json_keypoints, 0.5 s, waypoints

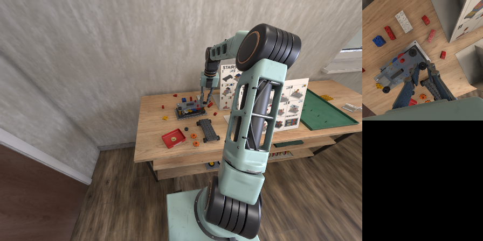R 593 -115 107, 0 0 -100, -25 -97 0, 23. Base. Head -8 48. Camera -2 124 605, 66 -9 -74, -14 -99 0
{"arm": {"points": [592.4, -115.4, 227.4, 598.4, -94.5, 107.5, 587.6, -136.2, 107.4]}, "base": [0.0, 0.0, 0.000], "head": [-0.138, 0.836]}

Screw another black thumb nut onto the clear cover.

{"arm": {"points": [591.5, -114.3, 226.0, 595.9, -99.5, 106.0, 588.3, -128.9, 105.9]}, "head": [-0.136, 0.834]}
